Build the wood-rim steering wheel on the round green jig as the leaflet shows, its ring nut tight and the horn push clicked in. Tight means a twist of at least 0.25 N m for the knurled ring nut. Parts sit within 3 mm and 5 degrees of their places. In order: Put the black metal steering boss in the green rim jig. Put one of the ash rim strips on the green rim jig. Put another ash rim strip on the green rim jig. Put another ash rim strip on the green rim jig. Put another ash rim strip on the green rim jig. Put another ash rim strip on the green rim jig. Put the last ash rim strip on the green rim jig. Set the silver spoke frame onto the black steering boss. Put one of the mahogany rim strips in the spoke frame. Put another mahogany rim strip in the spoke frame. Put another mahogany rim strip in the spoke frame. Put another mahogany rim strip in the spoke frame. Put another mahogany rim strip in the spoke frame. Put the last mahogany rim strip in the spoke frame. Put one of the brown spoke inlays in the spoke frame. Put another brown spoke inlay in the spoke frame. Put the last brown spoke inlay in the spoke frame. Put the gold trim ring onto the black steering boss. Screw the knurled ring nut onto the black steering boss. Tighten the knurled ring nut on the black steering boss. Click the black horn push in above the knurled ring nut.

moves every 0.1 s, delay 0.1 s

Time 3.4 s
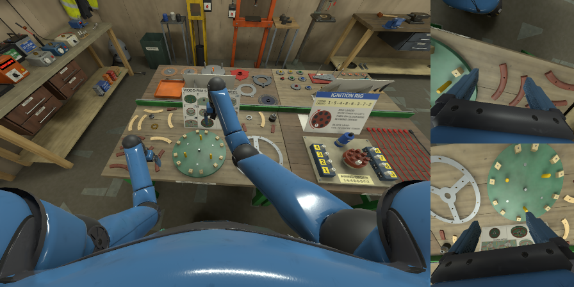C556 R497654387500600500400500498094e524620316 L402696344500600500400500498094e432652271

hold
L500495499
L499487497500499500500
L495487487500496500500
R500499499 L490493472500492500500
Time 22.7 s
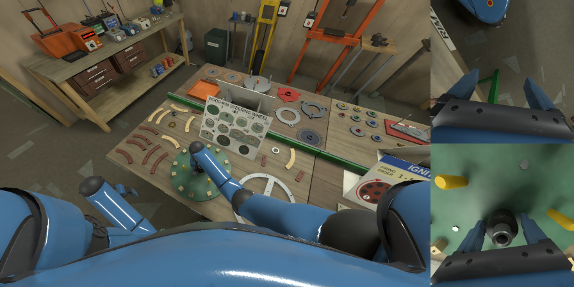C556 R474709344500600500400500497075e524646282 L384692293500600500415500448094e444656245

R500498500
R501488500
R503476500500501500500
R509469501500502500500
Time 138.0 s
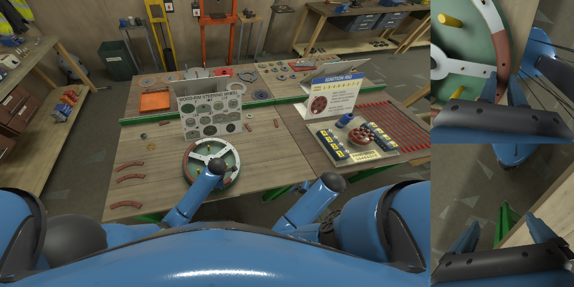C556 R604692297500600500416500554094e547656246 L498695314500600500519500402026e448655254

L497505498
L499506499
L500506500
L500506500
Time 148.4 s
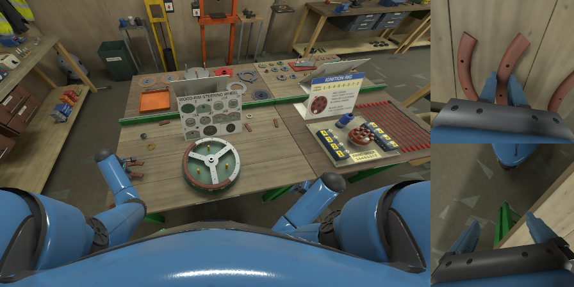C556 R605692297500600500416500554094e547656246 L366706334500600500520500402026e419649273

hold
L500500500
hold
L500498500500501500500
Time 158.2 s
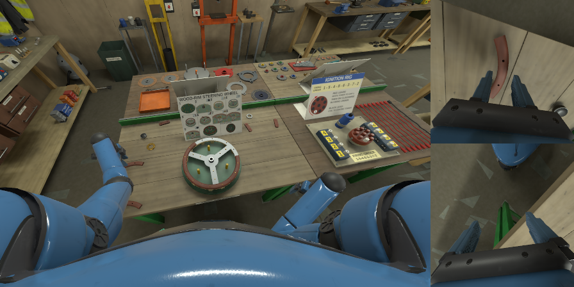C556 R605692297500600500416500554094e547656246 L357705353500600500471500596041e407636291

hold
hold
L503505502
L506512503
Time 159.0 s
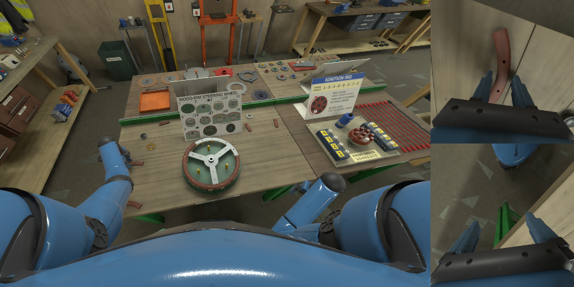C556 R604692297500600500416500554094e547656246 L359714353500600500471500596041e406635292

hold
hold
L500499500500501500460
hold
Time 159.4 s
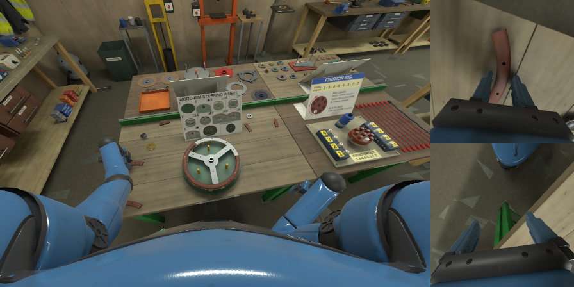C556 R605692297500600500416500554094e547656246 L359715354500600500471500596041e406635293

hold
L500500500
hold
hold
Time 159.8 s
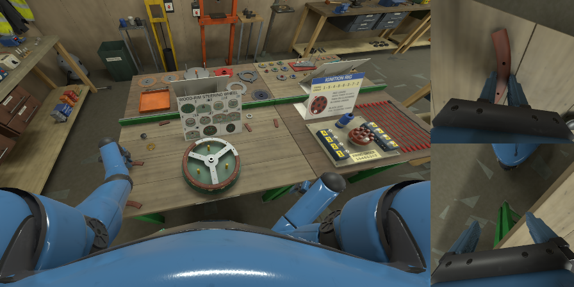C556 R605692297500600500416500554094e547656246 L359714354500600500471500596026e406635293

L500499500
L501492500
L502483500
L501474500
L501470500
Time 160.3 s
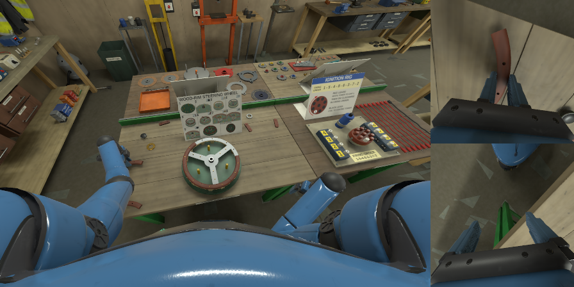C556 R605692297500600500416500554094e547656246 L359707354500600500471500596026e408637291

L501480499
L500493500
hold
hold
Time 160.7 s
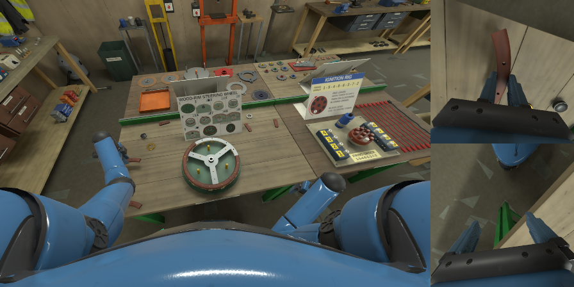C556 R604692297500600500416500554094e547656246 L359702354500600500471500596026e408637291

L500496500500503500500
L500491500501507500500
L500487500500511500500
L500484500500513500500
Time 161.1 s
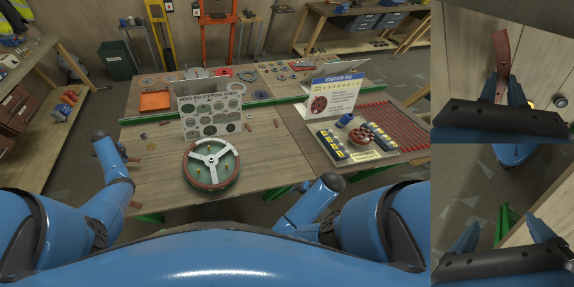C556 R605692297500600500416500554094e547656246 L359698354500600500484500599026e408637291

L500484500500514500500
L499486499500513500500
L499488499500510500500
L500492499500507499500
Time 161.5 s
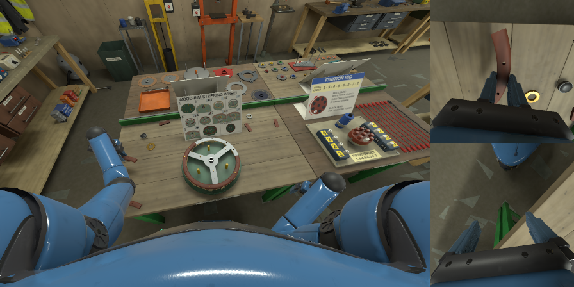C556 R605692297500600500416500554094e547656246 L359693354500600500500500600026e408637290

L500496500500504500500
hold
hold
B500500501
B502494507
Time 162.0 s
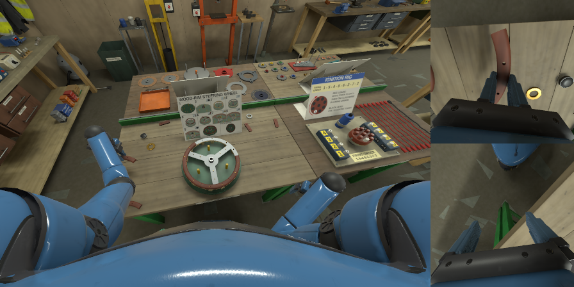C556 R605692297500600500416500554094e547656246 L359692354500600500504500600026e408637290

B505484517
L502499500 B508473528
B511463539
B514454548
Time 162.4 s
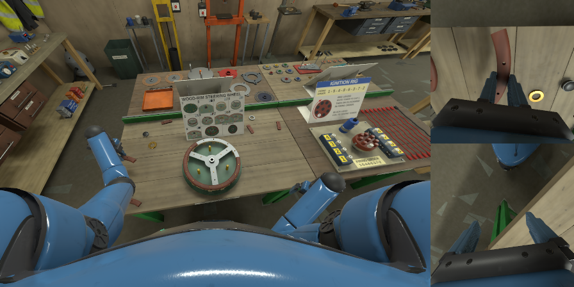C556 R605692297501600500416500554094e551656248 L360692354500600500504500600026e411637290

B516447555
B518443561
B519441564
B519441563
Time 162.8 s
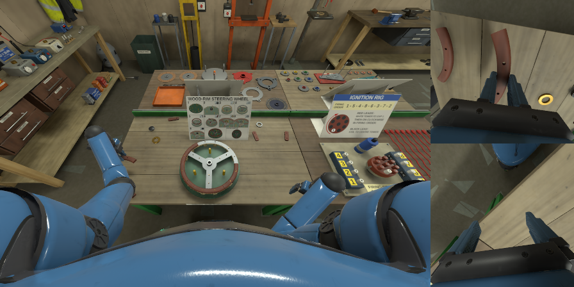C556 R604692297500600500416500554094e549656249 L359691354500600500504500600026e410637290

B519443562
B517447558
B515452551
B512460543
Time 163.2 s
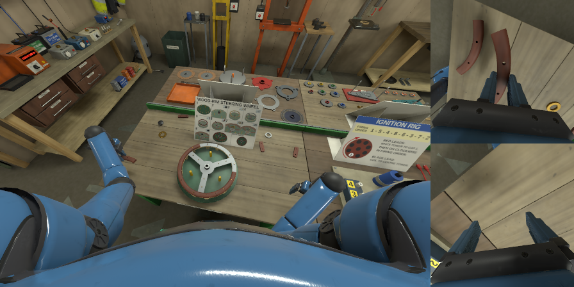C556 R604692297500600500416500554094e546656246 L359691353500600500504500600026e407637290

B509469533
B505480521
B502491510
hold
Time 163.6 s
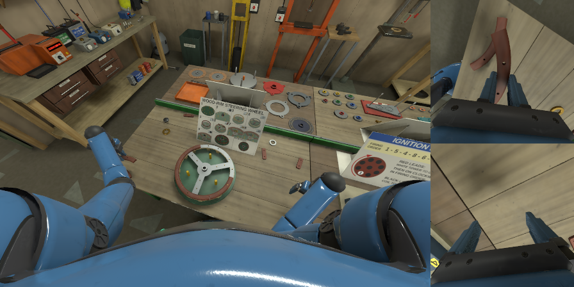C556 R604693297500600500416500554094e546656246 L359691353500600500504500600026e407637290

hold
hold
hold
hold
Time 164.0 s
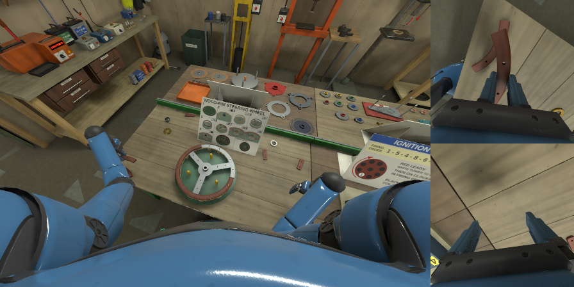C556 R605692297500600500416500554094e548656247 L360692354500600500504500600026e409637291

hold
hold
hold
L510500501500501500500
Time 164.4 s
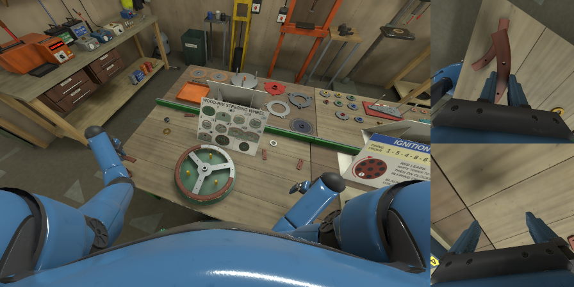C556 R604692297500600500416500554094e547656246 L359692354500600500504500600026e408637290

L523500503
L535499506500502500500
L543498508500503500500
L548498508500503500500
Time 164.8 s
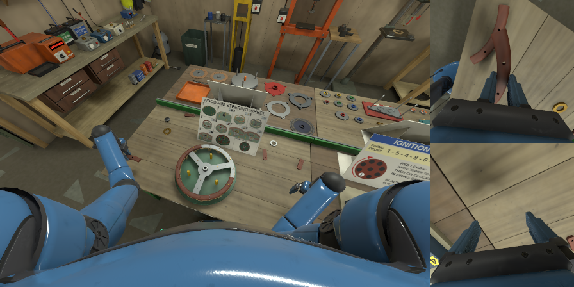C556 R605692297500600500416500554094e547656246 L371691356500600500506500600026e416641289

L551498507500503500500
L552499507500503499500
L551501508500504499500
L552502508500504499500
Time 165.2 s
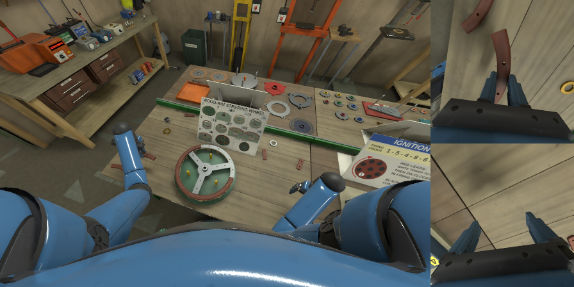C556 R605692297500600500416500554094e547656246 L397691360499600501513499599026e426645286

L552501508500503499500
L552501509500503500500
L551501509500503500500
L551500510500503499500
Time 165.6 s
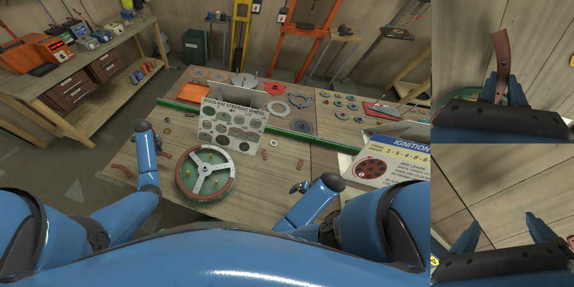C556 R604692297500600500416500554094e547656246 L420692364499600500517500598026e435647286

L552499511500503499500
L553500511500504500500
L553500510500504500500
L552499510500503499500
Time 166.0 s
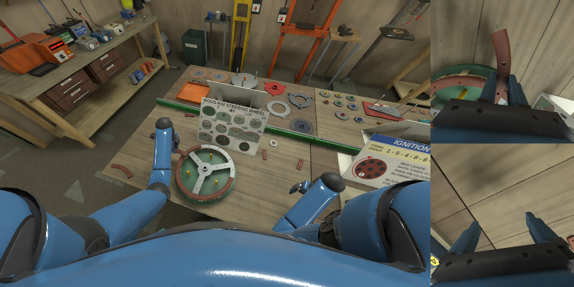C556 R605692297500600500416500554094e547656246 L441692368499600500522500598026e443645289

L551500509500503499500
L551500510500503500500
L552501510500503500500
L553500509500504499500
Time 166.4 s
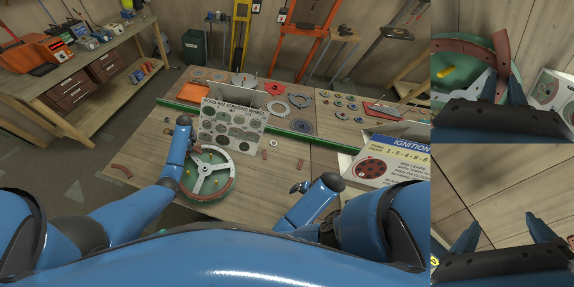C556 R605692297500600500416500554094e547656246 L464692372499600500527500596026e452641295

L553499509501504499500
L549499509501503500500
L542500509500502500500
L530504507500502499500
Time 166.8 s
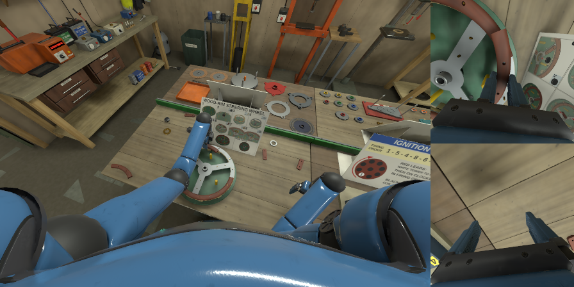C556 R604692297500600500416500554094e547656246 L489692377499600500532500595026e462635302

L519508504
L508506501
hold
L500500499
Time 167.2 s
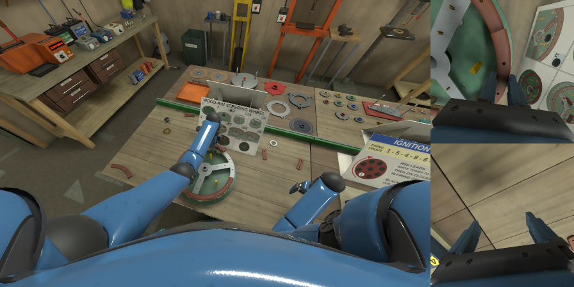C556 R604692297500600500416500554094e547656246 L494695378500600500533500594026e464632303

hold
hold
hold
hold
L501499500
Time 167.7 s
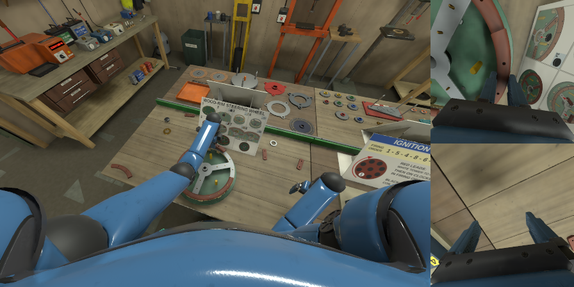C556 R604692297500600500416500554094e547656246 L494695378500600500533500594026e464632303

hold
hold
hold
L500503499500501500500
L500506499
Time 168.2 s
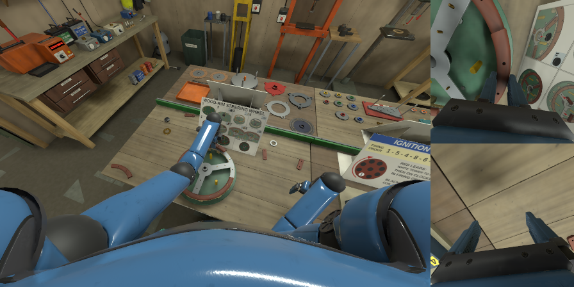C556 R604692297500600500416500554094e547656246 L494696378500600500534500594026e465632303

L500506499
L500506499
L500507499
L499507500
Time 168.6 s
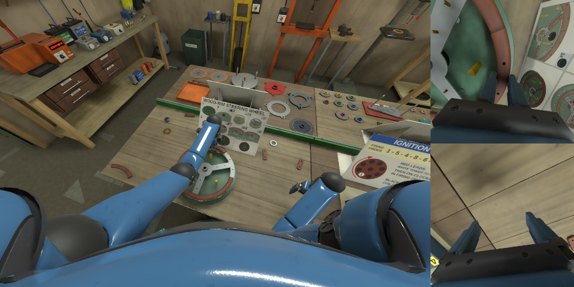C556 R604692297500600500416500554094e547656246 L495699377500600500534500594026e465632303

L499507500
L499506500
L500502500
L499501500
